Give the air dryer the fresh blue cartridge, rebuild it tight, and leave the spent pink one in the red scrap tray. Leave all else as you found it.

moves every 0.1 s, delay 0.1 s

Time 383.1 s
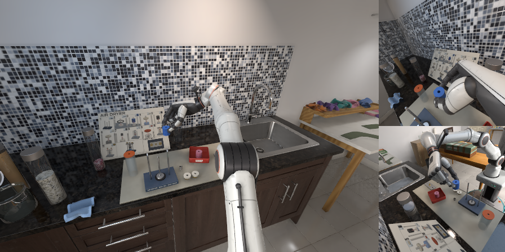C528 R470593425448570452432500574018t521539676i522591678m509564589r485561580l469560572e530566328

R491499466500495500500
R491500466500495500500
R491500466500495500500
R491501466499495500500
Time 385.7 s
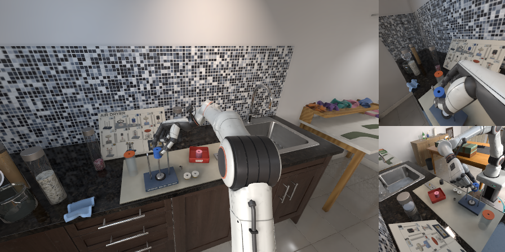C528 R463607399454570446424500565018t521539676i522591678m509564589r485561580l469560572e528552312

R501502499
R501502499
R501502499
R501502499
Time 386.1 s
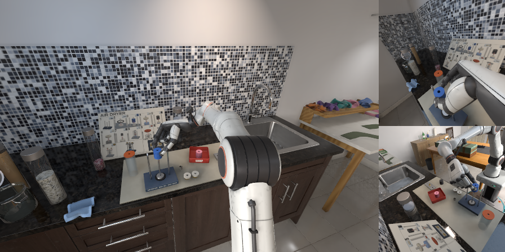C528 R463608399454570446424500565018t521539676i522591678m509564589r485561580l469560572e528553312

R501503499
R500504499
R500504499
hold
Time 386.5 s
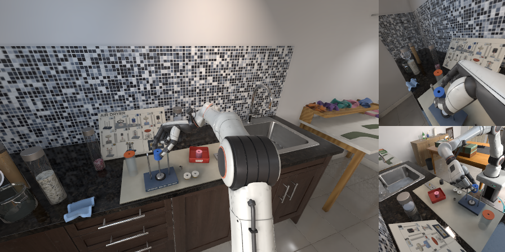C528 R463610399454570446424500565018t521539676i522591678m509564589r485561580l469560572e528553312

hold
hold
R501500499
R501502499
R501505499t502513497
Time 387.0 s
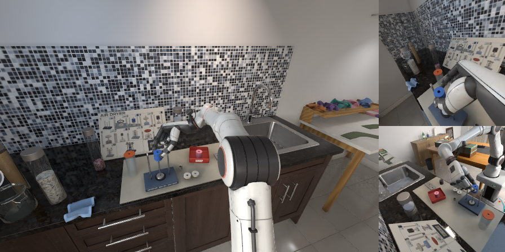C528 R463611399454570446424500565018t521539676i522591678m509564589r485561580l469560572e528553312

R500508499
R500511499
R500513499
R501514499
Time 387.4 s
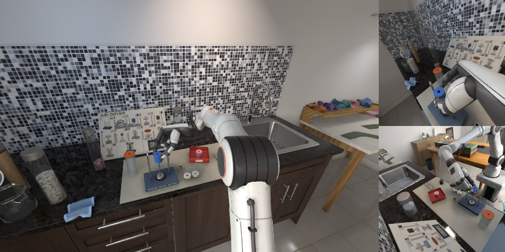C528 R463615399454570446424500565017t522539676i522591678m509564589r485561580l469560572e528553313

R501514499
R501514499
R501514499
R500514500
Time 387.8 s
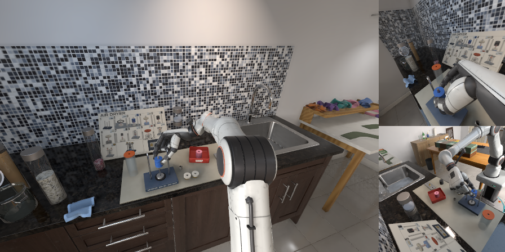C528 R463621399454570446424500565017t522539676i522591678m509564589r485561580l469560572e528554314

R500514500
R501514499
R501513499
R501513499
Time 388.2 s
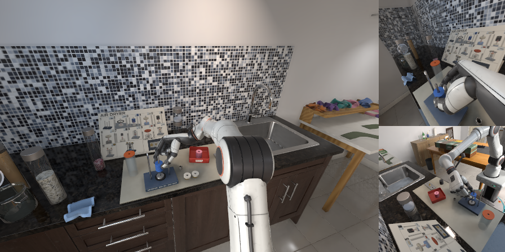C528 R463629399454570446424500565018t522539676i522591678m509564589r485561580l469560572e528556316

R501511499
R501509499
R500508499
R500505499
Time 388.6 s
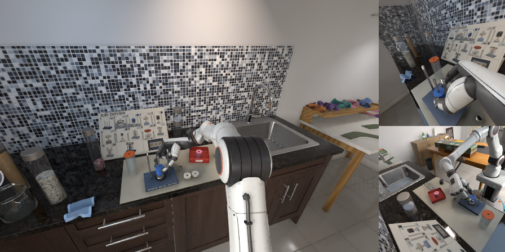C528 R464634399454570446424500565017t522539676i522591678m509564589r485561580l469560572e528557318

R501502499
R501500499
hold
hold
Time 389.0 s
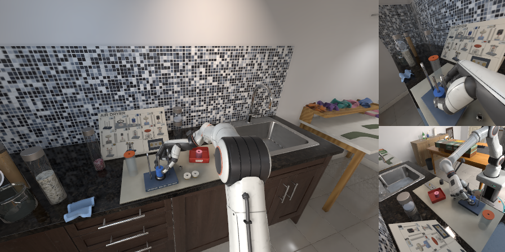C528 R463635399454570446424500565017t522539676i522591678m509564589r485561580l469560572e528557318

hold
R500500499
R500501499
R501502499
R501501499
R500501499
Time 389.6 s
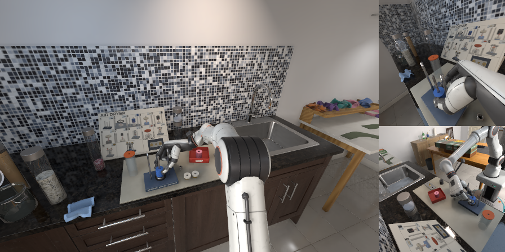C528 R464636399454570446424500565017t522539676i522591678m509564589r485561580l469560572e528557318

R500501499
R501501499
R501501499
R500501499
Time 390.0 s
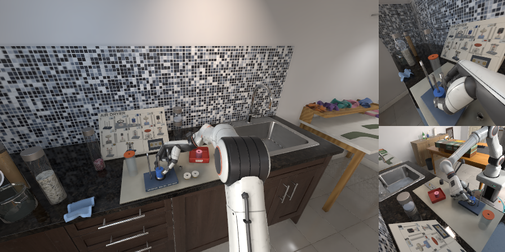C528 R463637399454570446424500565017t522539676i522591678m509564589r485561580l469560572e528557318

R500502499
R501502499t500513498
R501499499
hold
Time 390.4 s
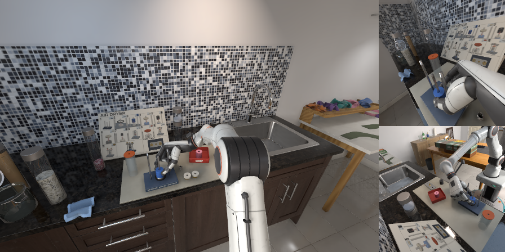C528 R463638399454570446424500565017t523539676i522591678m509564589r485561580l469560572e528557319

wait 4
Rt500509498i501491498
Rt500503499i500497499
Rt500499500i500501500
Rt500499500i500501500
Rt500498500i500502500
Rt500498500i500502500
Rt500494500i500506500m500499503r500499502l500499502
Ri500506500m500499508r500500505l500500504
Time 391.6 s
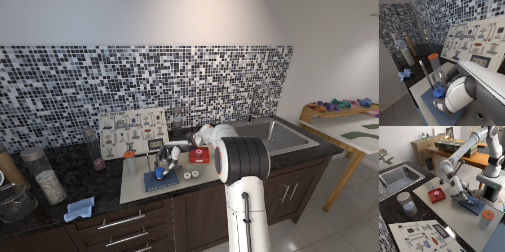C528 R463638399454570446424500565022t522536677i522595678m509564589r485561580l469560572e528557319

Rt500497500m500499508r500498505l500498505
Rt499499500m499500509r500497509l501497508
R500498499t499500500m499500508
R500495499m500500503r500501505l501500504
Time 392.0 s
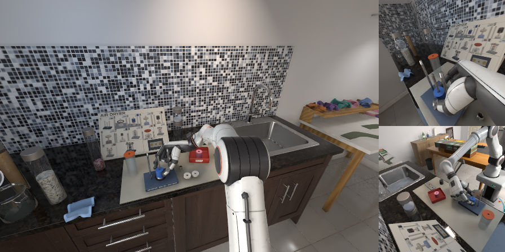C528 R463638399454570446424500565029t522532677i522601678m509563599r486558588l469557580e528557318

R501491499m500500503r500500503l501500502
R501490500m500500503r500500503l501500502
R500491500m500500503r500499502
R500495499m500500502r500499502l500499501
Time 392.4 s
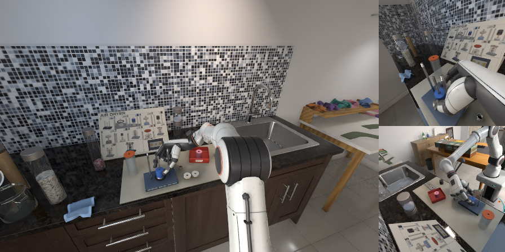C528 R463634399454570446424500565029t521532677i522601678m509562604r486558593l470556583e528556317

Rm500500502l500499501
hold
hold
R501496499
R501491499
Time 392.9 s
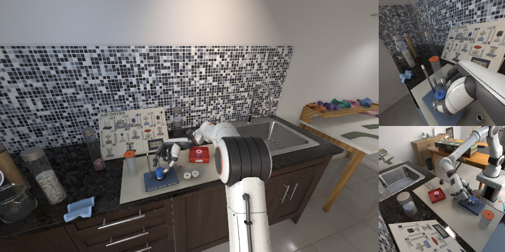C528 R463634399454570446424500565028t521532677i522601678m509562606r486557594l470555585e528556317

R501484499
R500478499
R500470499
R501465499
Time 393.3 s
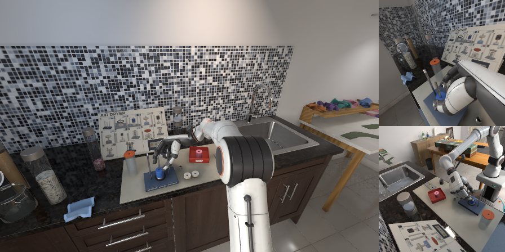C528 R463626399454570446424500565028t521532677i522601678m509562606r486557594l470555585e528554314

R501463499
R500462500
R500462500
R502463499
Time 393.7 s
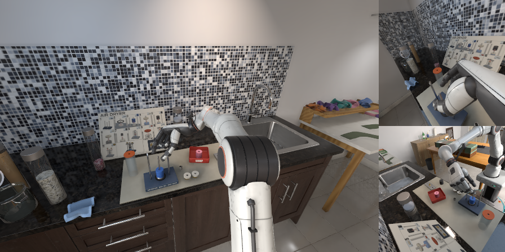C528 R463612399454571446424500565028t521532677i522601678m509562606r486557594l470555585e528553312

R513471500500503500500
R525481501500507500500
R534491501499509501500
R537498501499510501500
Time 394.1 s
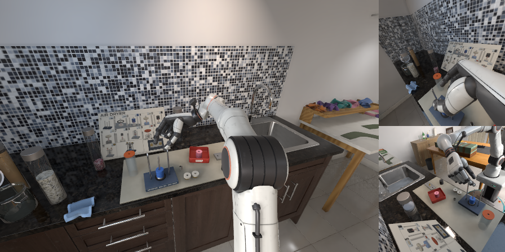C528 R471599400450571450429500570028t521532677i522601678m509562606r486557594l470555585e531549306

R538501502500510500500
R537501502500510499500
R537500501500510500500
R538500501500510500500
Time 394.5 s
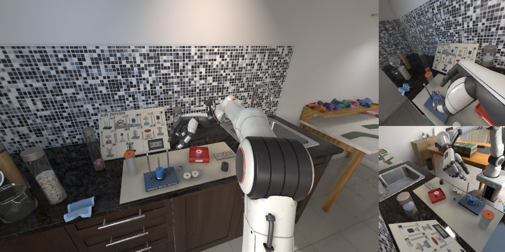C528 R487599402442570458441500581028t521532677i522601678m509562606r486557594l470555585e535547300

R538503501500510499500
R535507501500509499500
R530516501500508499500
R524525501500506499500
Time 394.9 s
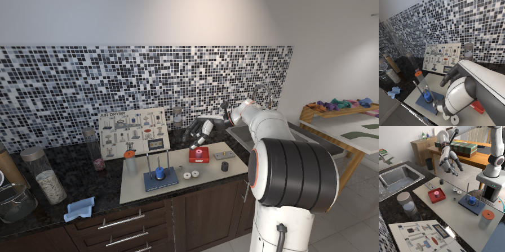C528 R501601403437570466453500588028t521532677i522601678m509562606r486557594l470555585e538545296

R515532500500504500500
R507534500
R502535499
R501537499
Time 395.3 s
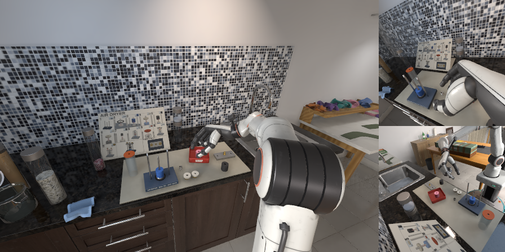C528 R508614404434570471459500591028t521532677i522601678m509562606r486557594l470555585e540546297

R500537500500500499500
R500536499
R500533499
R500531499
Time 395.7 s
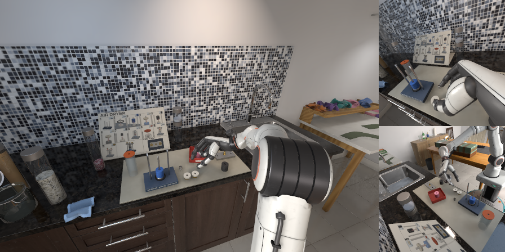C528 R508631404435570470459501591028t521532677i522601678m509562606r486557594l470555585e541548302

R499524499
R499519498
R500511499
R500507499
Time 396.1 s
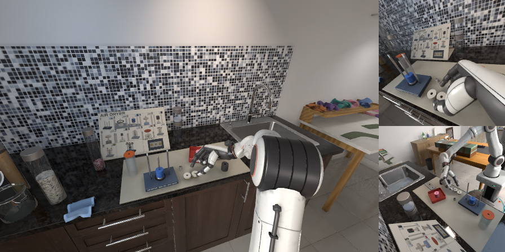C528 R508642404435570470459501591028t521532677i522601678m509562606r486557594l470555585e542551307

R500503499
hold
hold
hold
Rt500501500
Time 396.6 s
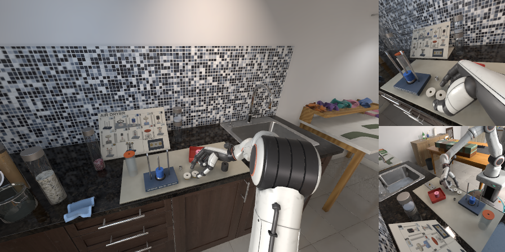C528 R508644404435570470459501591028t521532677i522601678m509562606r486557594l470555585e543551308

hold
R500500499
R500502499
R500504498
R501504498
R501504499
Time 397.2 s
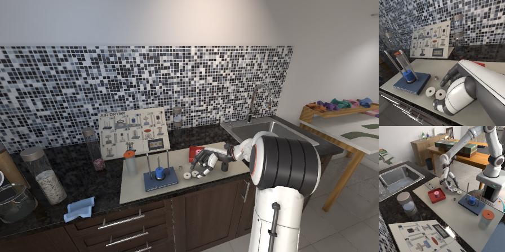C528 R508646404435570470459501591027t521533677i522601678m509562606r486557594l470555585e543551308

R500504499
R500504499
R500503499
R501502499
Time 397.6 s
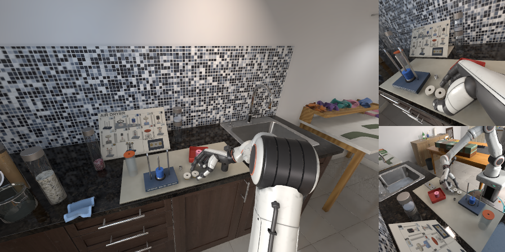C528 R508648404435570470459501591027t521533677i522601678m509562606r486557594l470555585e543552309

R501501499
hold
R500500499
hold
hold
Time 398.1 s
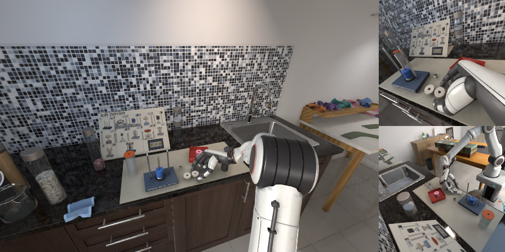C528 R508649404435570470459501591027t521533677i522601678m509562606r486557594l470555585e543552309

hold
Rt500506500i500495500
hold
Rt500506500i500495500
Rt500505500i499495500
Rt500505500i500495500
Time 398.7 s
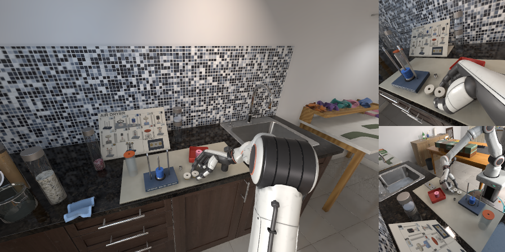C528 R508649404435570470459501591019t522538677i522596678m509562606r486557594l470555585e543552309

Rt500502499i500498499
R500499499t500505498i501495498m500500498r500501498l501500499
Rt500509497i501491497m500499495r500500496l501501496
Rt501511498i501490498r500500496
Rm500500495r500500496l501501496
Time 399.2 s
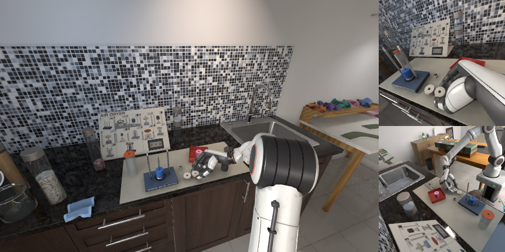C528 R508649404435570470459501591017t521540676i522595678m509562602r486557591l470556582e543552309

Rm500500495r500500496l501501496
Rr500501496
Rm500500496r500501496l500501497
R500498499t500509498m500500496r500501496l500500497
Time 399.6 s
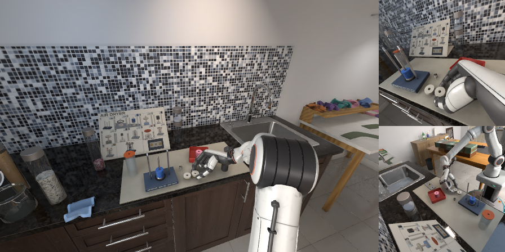C528 R508649404435570470459501591016t522541677i522595678m509562597r486557586l471557578e543552309

R500495499
R500490499m500500496r500501496l500501497
R500484499
R500477499m500501497r500501497l500501498
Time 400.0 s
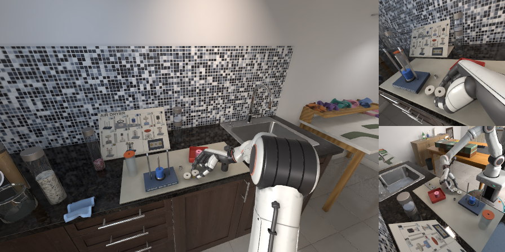C528 R508646404435570470459501591016t521541677i522595678m509562592r486558582l470558574e543551308

R500470499m500502498r499502498l500501498
R500466498
R500464498
R500465499
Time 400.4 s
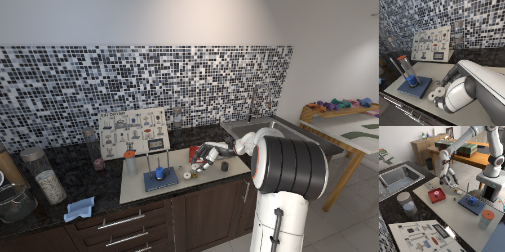C528 R508633404435570471459500591017t521541677i522595678m509564590r486560580l469559572e541548302

R500465500
R500465500
R499465499
R497466499
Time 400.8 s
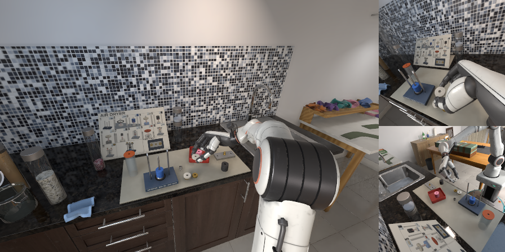C528 R508619404435571471459501591017t521541677i522595678m509564590r485560580l469559572e540546298

R494466499500498500500
R488469498500496501500
R481472497500494501500
R475479496499493500500
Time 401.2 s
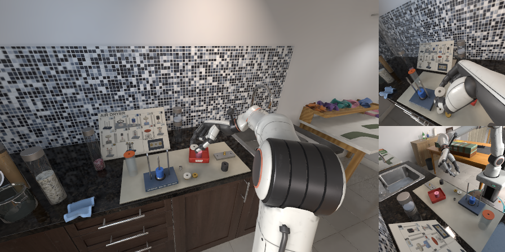C528 R504604404436570468456500590017t521541677i522595678m509564590r485560580l469559572e538545296

R470487496500491500500
R466493497500490501500
R465498496500491501500
R465500496500491501500
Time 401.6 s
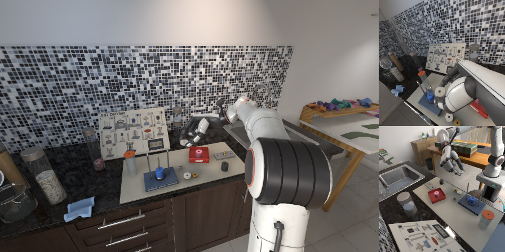C528 R491599402442570460444501583017t521541677i522595678m509564590r485560580l469559572e535546300

R465499496500491501500
R466500496500491500500
R466499495500491500500
R467501496500491501500
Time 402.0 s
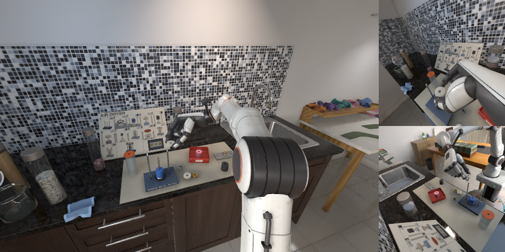C528 R475599400448570451432501574017t521541677i522595678m509564590r485560580l469559572e531549305

R469506496500491501500
R477514496500494501500
R489521497
R498523499500500501500
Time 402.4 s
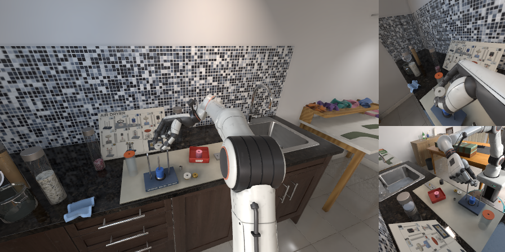C528 R464602398454570446424501566017t521541677i522595678m509564590r485560580l469559572e528552310

R502521499
R502515499
R501509499
R501504499
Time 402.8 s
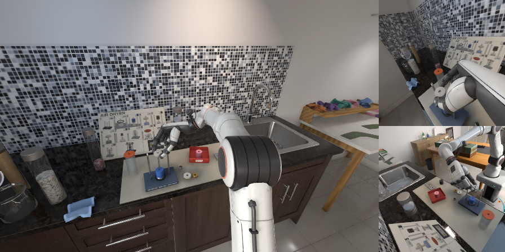C528 R464611398454570445424501565017t521541677i522595678m509564590r485560580l469559572e528552311

hold
hold
hold
R500500500
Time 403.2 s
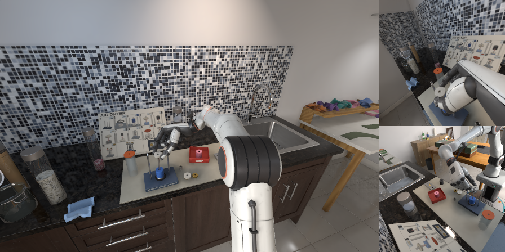C528 R464613398454570445424501566017t521541677i522595678m509564590r485560580l469559572e528552311

R500501500
R500502499
R500502499
R501501499
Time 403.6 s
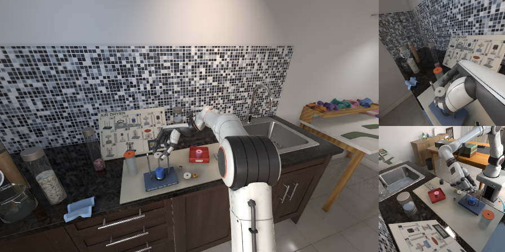C528 R464614398454570445424501565017t521541677i522595678m509564590r485560580l469559572e528553312

R501501499
R501501499
R500501499
R500502499
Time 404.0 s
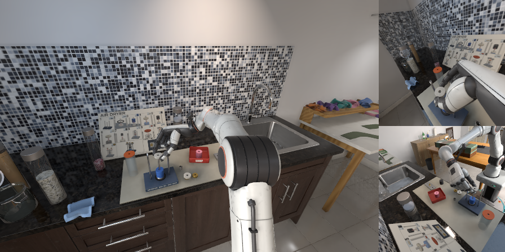C528 R464615398454570446424501566017t521541677i522595678m509564590r485560580l469559572e528553312

hold
R501501499
R501501499
R501502499
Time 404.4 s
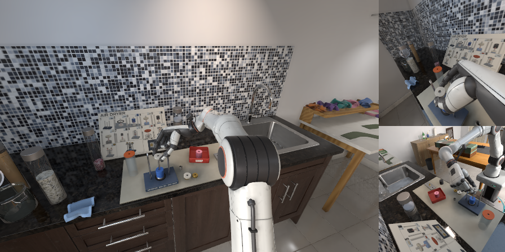C528 R464616398454570445424501566017t521541677i522595678m509564590r485560580l469559572e528553312

R501503499
R500503499
R500503499
R501502499
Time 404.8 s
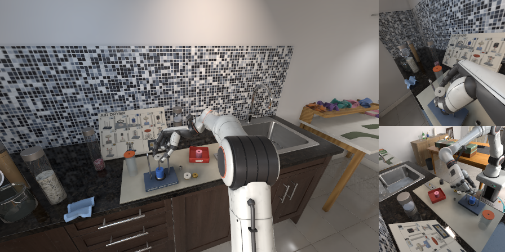C528 R464617398454570446424501566017t521541677i522595678m509564590r485560580l469559572e528553312

hold
hold
R500501499
R500502499
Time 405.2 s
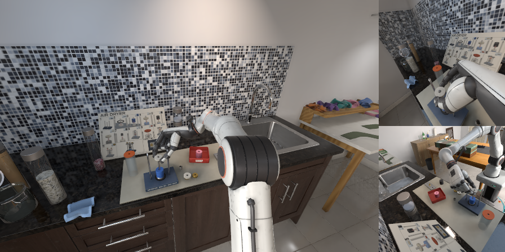C528 R464618398454570446424501566017t521541677i522595678m509564590r485560580l469559572e528553313

R500505499
R501507499
R501511499
R501513499
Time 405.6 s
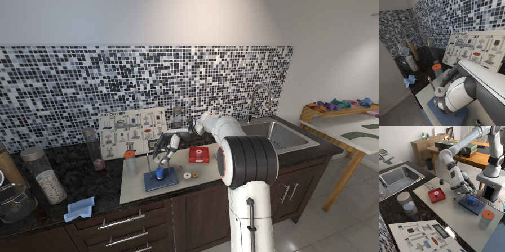C528 R464621398454570445424501565017t521541677i522595678m509564590r485560580l469559572e528554313

R500514499
R500514499
R500514499
R501512499
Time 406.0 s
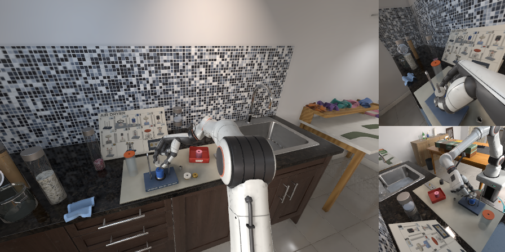C528 R464627398454570445424501565017t521541677i522595678m509564590r485560580l469559572e528554315

R501510499
R501507499
R501505499
R501502500
